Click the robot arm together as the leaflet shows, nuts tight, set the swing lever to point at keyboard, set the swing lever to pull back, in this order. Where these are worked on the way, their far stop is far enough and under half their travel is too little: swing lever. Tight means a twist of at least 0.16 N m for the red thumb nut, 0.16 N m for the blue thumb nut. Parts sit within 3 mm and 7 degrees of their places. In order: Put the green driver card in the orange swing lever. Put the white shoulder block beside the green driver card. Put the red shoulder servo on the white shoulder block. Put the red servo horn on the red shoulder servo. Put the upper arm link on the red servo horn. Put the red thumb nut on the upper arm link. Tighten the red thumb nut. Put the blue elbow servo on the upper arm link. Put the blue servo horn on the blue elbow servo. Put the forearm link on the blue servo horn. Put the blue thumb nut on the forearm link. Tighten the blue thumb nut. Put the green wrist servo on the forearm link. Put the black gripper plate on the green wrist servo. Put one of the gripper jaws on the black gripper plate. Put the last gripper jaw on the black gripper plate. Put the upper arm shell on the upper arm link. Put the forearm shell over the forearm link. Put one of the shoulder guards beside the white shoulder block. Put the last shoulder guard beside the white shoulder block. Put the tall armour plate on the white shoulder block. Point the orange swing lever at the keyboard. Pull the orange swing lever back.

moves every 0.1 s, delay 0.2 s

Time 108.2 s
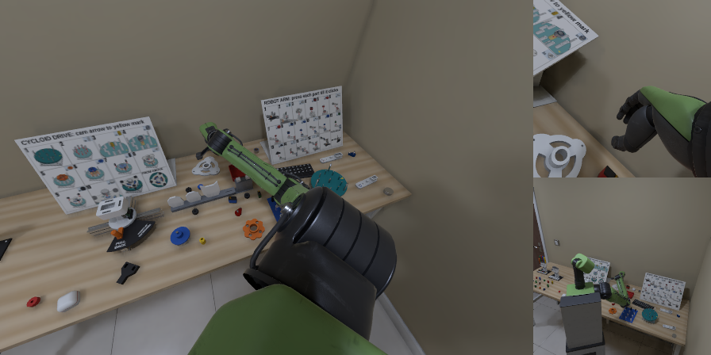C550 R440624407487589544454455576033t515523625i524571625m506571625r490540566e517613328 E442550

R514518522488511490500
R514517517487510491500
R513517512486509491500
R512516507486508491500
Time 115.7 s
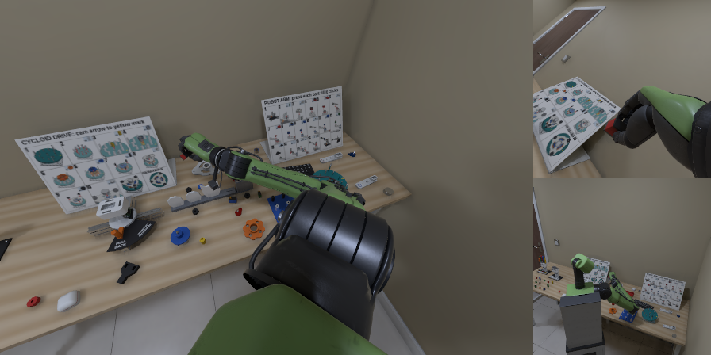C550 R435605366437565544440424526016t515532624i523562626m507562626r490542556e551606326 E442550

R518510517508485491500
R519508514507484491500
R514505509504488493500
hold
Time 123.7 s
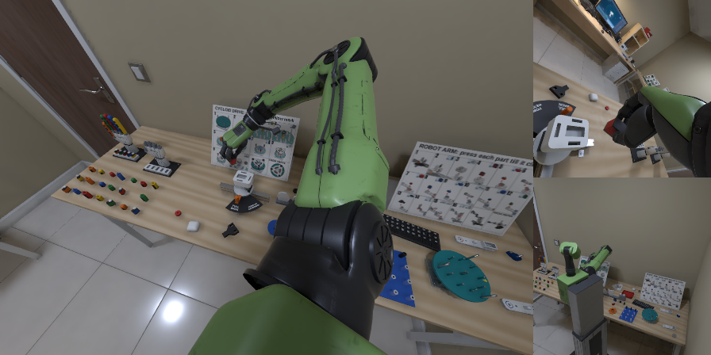C550 R468618374468594509433484427016t516531625i524562625m506561625r490543556e539533349 E442550

R508509494502484493500
R508509493501483493500
R508509493500483493500
R507509492500483494500
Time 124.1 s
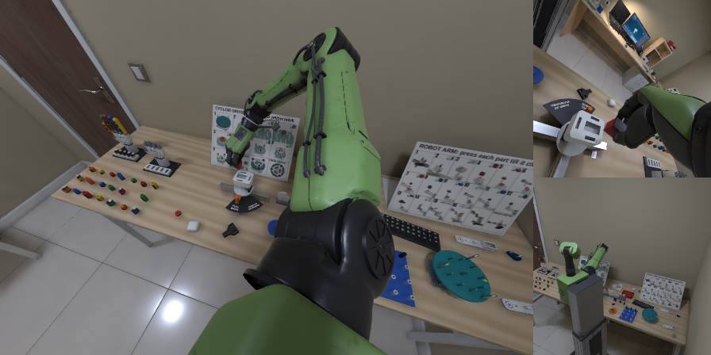C550 R472622371476597505451492413016t516531625i524562625m506561625r490543556e529531351 E442550

R505509492500484495500
R504513493501488497500
R503515496503493499500
R502510498502497500500
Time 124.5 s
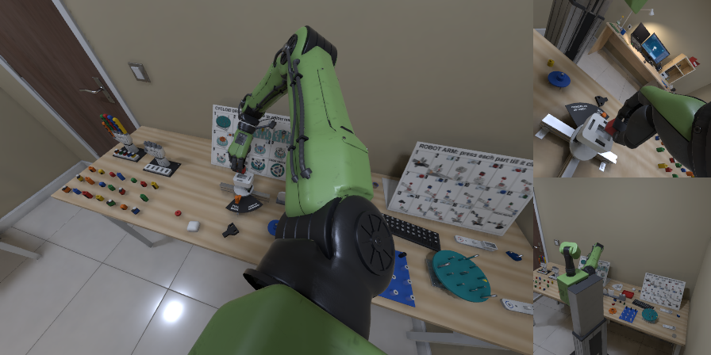C550 R475627368481598501471495404016t516531625i524562625m506561625r490543556e519531351 E442550

hold
hold
hold
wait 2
R499500500
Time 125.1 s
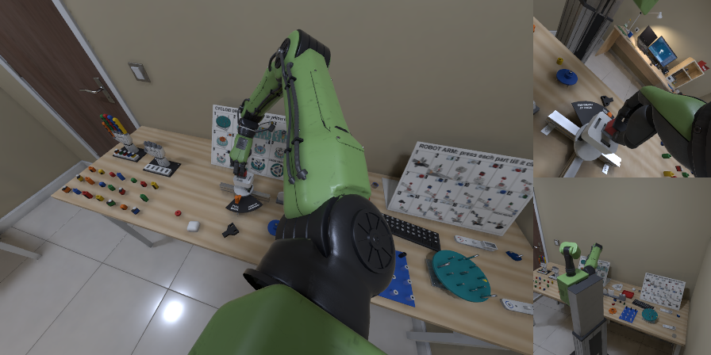C550 R475629368481598502473497404016t516531625i524562625m506561625r490543556e518532351 E442550

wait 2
Rt499511497m499495498
hold
R500500499
R499501499
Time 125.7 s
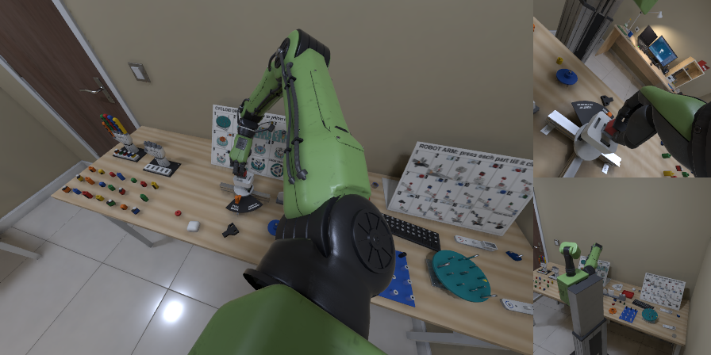C550 R475629368481598502473497404016t515531624i524562625m506562625r490543556e518532351 E442550

R499501499
hold
R500499500501500499500
hold
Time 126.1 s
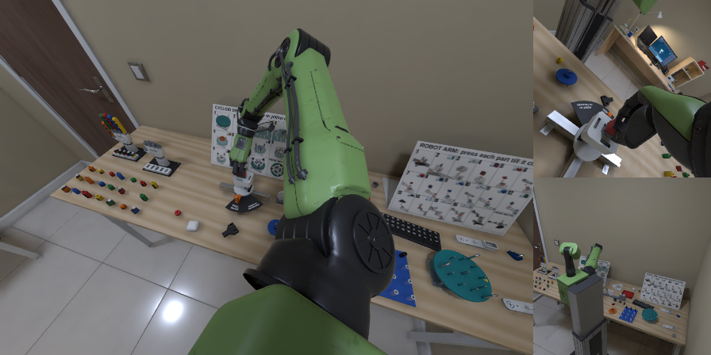C550 R475629368481598502473497404016t515531624i524562625m505562625r490543556e518532351 E442550

R500500499
hold
R500502500e500503500
R500505500t501511497e500507500
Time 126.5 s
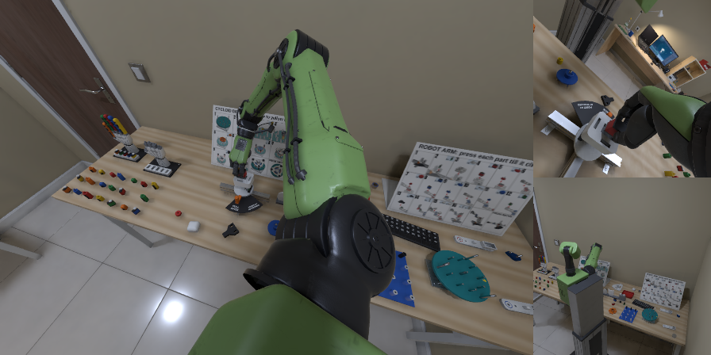C550 R475630368482598503473498404016t515531624i524562625m505562625r490543556e517532352 E442550

R499508500e500510500
R499507500e500509500
hold
hold
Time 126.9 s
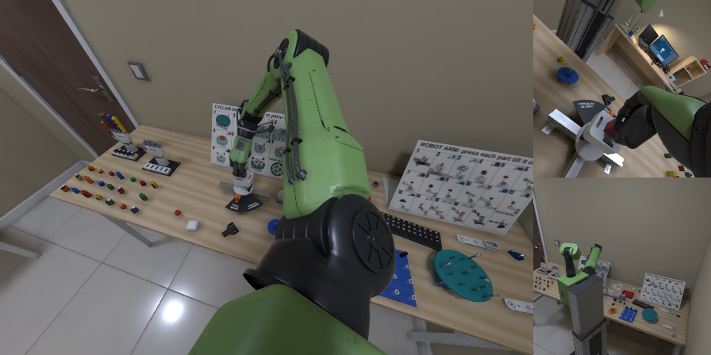C550 R475630368482598503473498404016t515531624i524562625m505562625r490543556e517532351 E442550

hold
hold
hold
R500503500e501504500
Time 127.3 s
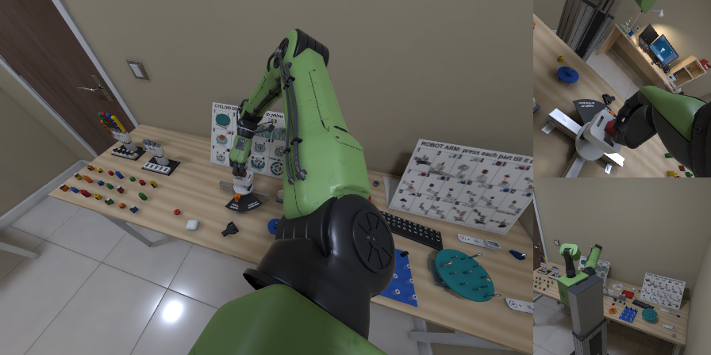C550 R475630368482598503473498404016t515531624i524562625m505562625r490543556e517532351 E442550

R500508500e501509500
R500510500e500511500
R499506500e500507500
hold
R500504500i499494498m500496499
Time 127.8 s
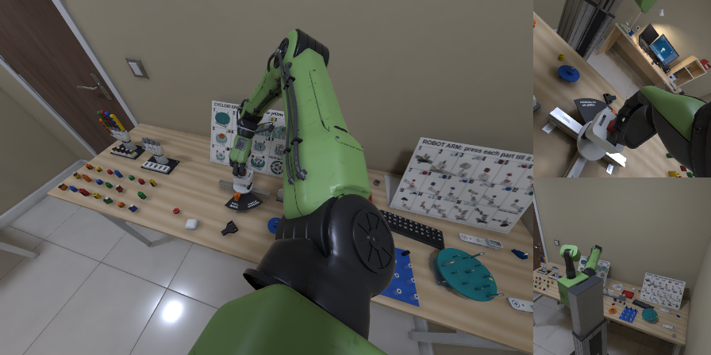C550 R475629368482598503473498404015t515531624i524561625m505561625r490543556e517532352 E442550

hold
R500504500500500500500
hold
R500501500
R500498500e501497500
R500498500e500495500
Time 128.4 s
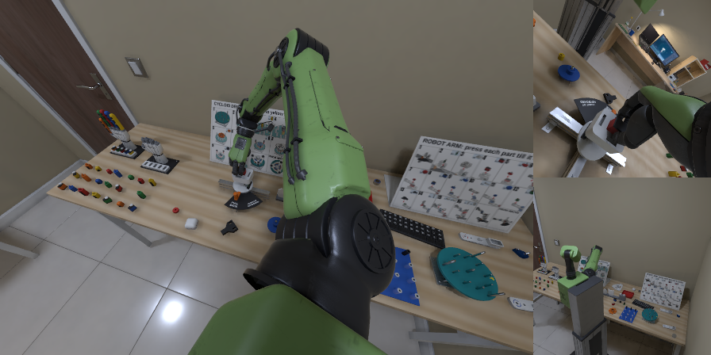C550 R475629368482598503473498404016t515531624i524561625m506561625r490543556e517531352 E442550

hold
hold
hold
Rt500506498i499497499m500497499
Rt500501500i500499500m500499500
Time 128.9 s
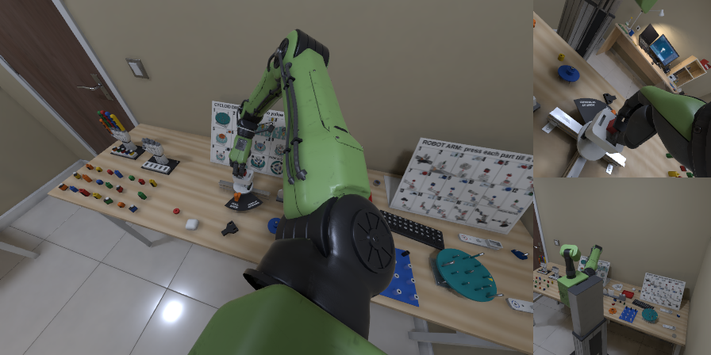C550 R475630368482598503473498404017t515531624i524562625m506562625r490543556e517532351 E442550

Rt500499500i500501500m500501500
Rt500498500i500503500m500503500
Rt500497500i500504500m500504500
Rt500495500i500505500m500505500r500499502
Rt500496500m500504500r500499505
Rr500499505
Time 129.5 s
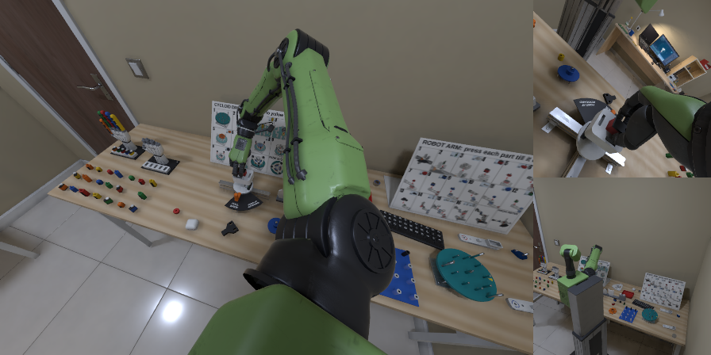C550 R475630368482598503473498404025t515527625i524566625m506566626r490543556e517532351 E442550

Rr500499505
Rr500499505
R500495500499500499500r500499504
R499485500496500498500r500499503
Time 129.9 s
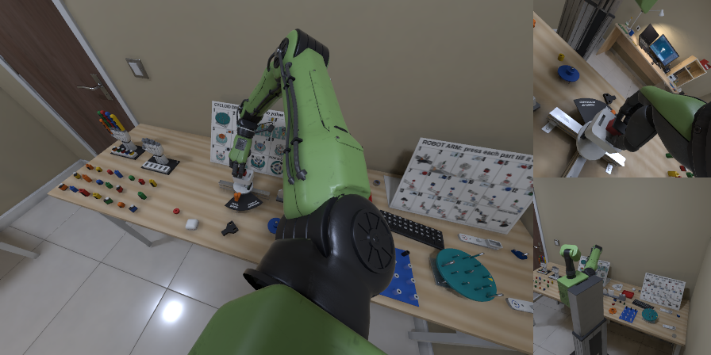C550 R475630368482598503473498404029t515524625i524568625m506569626r490541563e517532351 E442550

R497478499494501495500
R495476494492505491500
R492480488493509488500
R490488483494511487500
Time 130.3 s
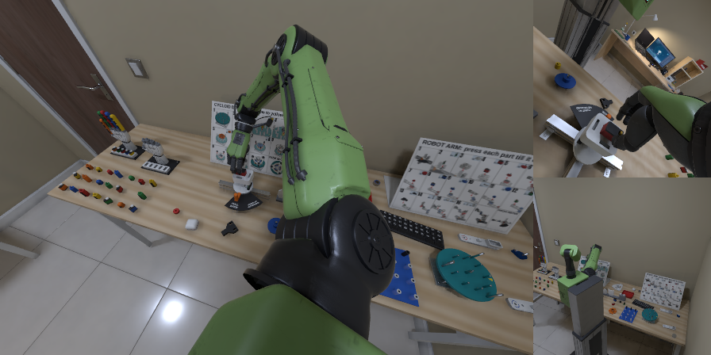C550 R474622367489599496470492405029t515524625i524568625m506569626r490540566e515529351 E442550

R489495480496513487500
R489498479497514488500
R490498479497515488500
R491498478497515488500
